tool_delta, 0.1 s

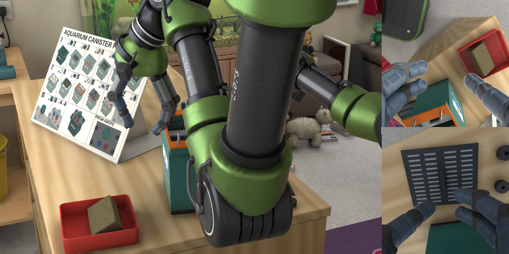R 161 561 1186, 0 100 -2, 9 -2 -100, 20, tips 0 -20 145, 12 18 147, -12 18 146. L -86 382 893, 0 100 0, -93 0 36, 40, tips 0 30 146, 12 -28 146, -12 -28 147. Base. Camera 672, -1 40 92, 100 2 0

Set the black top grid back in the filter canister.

R521494539502500501500t500500500i500500500m500500500 L500500500500500500501t500500500i500499500m500499500 B500500500
